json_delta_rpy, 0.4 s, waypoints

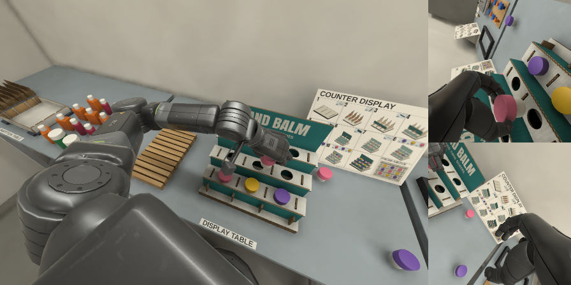R 359 -250 1258, 13 -18 -98, 83 55 1, 57, tips 15 11 124, 24 82 125, 7 83 125, -10 40 66, -21 39 60. L 403 100 1053, 47 11 -87, -25 97 -2, 43, tips 15 -18 124, 24 -76 125, 6 -76 125, -10 -42 56, -22 -42 51. Base. Head 38 49. Camera 53 48 1474, 52 40 -75, 61 -79 0

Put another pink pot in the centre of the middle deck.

{"right": {"position": {"x": 0.5, "y": -1.0, "z": -0.7}, "thumb": {"thumb_x": -0.1, "thumb_y": -0.1, "thumb_z": 0.0}, "index": {"index_x": -0.1, "index_y": 0.0, "index_z": 0.0}, "middle": {"middle_x": 0.0, "middle_y": 0.2, "middle_z": 0.0}, "ring": {"ring_x": 0.0, "ring_y": 0.0, "ring_z": -0.1}, "little": {"little_x": 0.2, "little_y": 0.0, "little_z": 0.1}}, "left": {"position": {"x": -1.5, "y": 21.6, "z": -16.0}, "rotation": {"roll": 0.5, "pitch": 0.3, "yaw": 0.3}, "grip": 0.31, "thumb": {"thumb_x": 0.7, "thumb_y": -11.9, "thumb_z": -1.9}, "index": {"index_x": -0.6, "index_y": 7.9, "index_z": -1.0}, "middle": {"middle_x": -0.1, "middle_y": 5.8, "middle_z": -1.2}, "ring": {"ring_x": -0.5, "ring_y": 0.5, "ring_z": 0.6}, "little": {"little_x": 0.7, "little_y": 0.8, "little_z": 0.7}}, "base": {"forward": -0.2, "left": 0.1, "turn_left": 0.0}}
